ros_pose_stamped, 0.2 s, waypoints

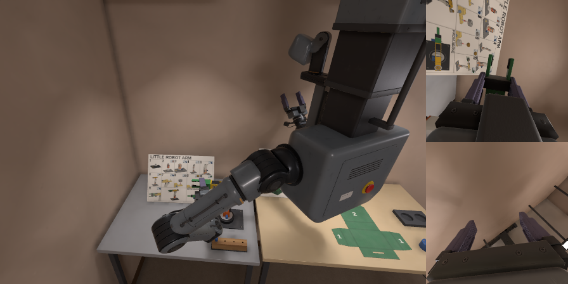R 502 -247 661, 68 0 73, 0 100 0, 94. L 461 289 253, 97 -23 0, 0 0 100, 51. Base. Camera -361 591 1017, 79 -35 -50, -40 -92 1
right_pose: {position: {x: 0.5023, y: -0.2475, z: 0.6607}, orientation: {x: 0.002, y: 0.366, z: 0.000, w: 0.931}}
right_gripper: {position: 0.0940}
left_pose: {position: {x: 0.4609, y: 0.2885, z: 0.2528}, orientation: {x: 0.554, y: 0.438, z: 0.441, w: 0.554}}
left_gripper: {position: 0.0513}
base: {forward: 0.0000, left: 0.0000, turn_left: 0.000}

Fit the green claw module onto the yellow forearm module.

right_pose: {position: {x: 0.5022, y: -0.2475, z: 0.6606}, orientation: {x: 0.002, y: 0.366, z: 0.000, w: 0.931}}
left_pose: {position: {x: 0.4601, y: 0.2897, z: 0.2516}, orientation: {x: 0.552, y: 0.442, z: 0.440, w: 0.554}}
left_gripper: {position: 0.0823}
